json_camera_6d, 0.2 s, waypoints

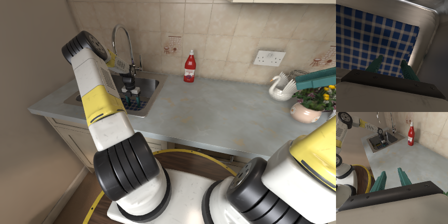R 450 -100 459, -68 13 72, 56 -54 63, 40. L -243 -50 979, 1 75 66, 97 16 -18, 63. Head 14 41. Camera 1409, 0 -75 -66
{"right": {"position": [0.450, -0.100, 0.459], "rotation": [-0.472, -0.829, -0.300, 0.559, -0.545, 0.625], "gripper": 0.040}, "left": {"position": [-0.243, -0.050, 0.979], "rotation": [0.242, -0.645, 0.725, 0.970, 0.157, -0.184], "gripper": 0.063}, "head": [0.245, 0.721]}

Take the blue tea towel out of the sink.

{"right": {"position": [0.450, -0.100, 0.459], "rotation": [-0.470, -0.830, -0.301, 0.559, -0.544, 0.626], "gripper": 0.040}, "left": {"position": [-0.244, -0.034, 0.994], "rotation": [0.241, -0.641, 0.728, 0.970, 0.162, -0.179], "gripper": 0.090}, "head": [0.245, 0.721]}
